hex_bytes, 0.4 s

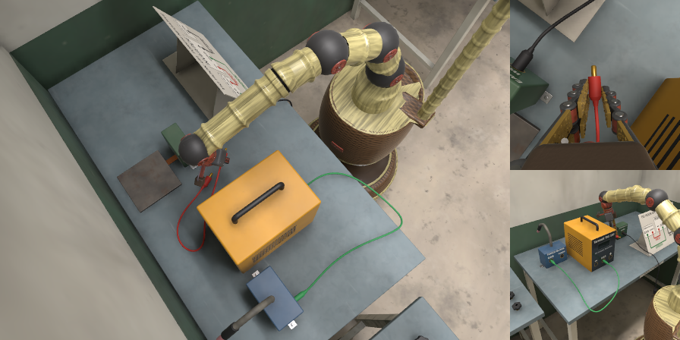R -153 1211 479, 13 95 28, 96 -6 -26, 20. Base. Camera 2136, -3 94 34, 100 4 0

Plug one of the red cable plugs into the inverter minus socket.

AC996B7CA8EC836470FF0800800800
